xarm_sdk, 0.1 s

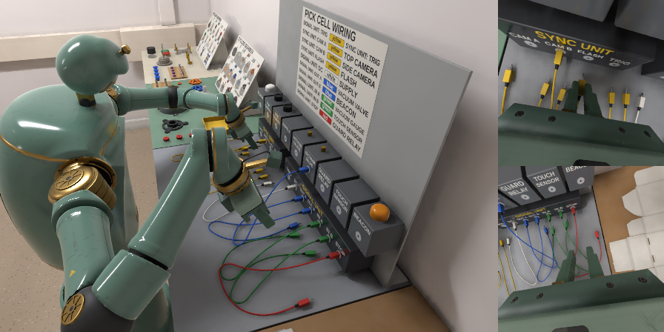R 455 -379 256, 50 0 -87, 0 -100 0, 22. L 602 179 68, 50 1 -87, 1 -100 0, 12. Camera 281 -844 742, 23 78 -58, 96 -29 0
right.set_servo_cartesian([454.7, -379.3, 256.4, 179.9, -29.8, 0.0])
right.set_gripper_position(168)
left.set_servo_cartesian([602.3, 178.7, 68.2, -179.7, -29.8, 0.2])
left.set_gripper_position(90)

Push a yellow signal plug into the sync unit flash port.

right.set_servo_cartesian([454.5, -378.7, 256.6, 180.0, -29.8, 0.0])
left.set_servo_cartesian([621.9, 173.0, 54.5, -180.0, -30.0, 0.2])
left.set_gripper_position(0)
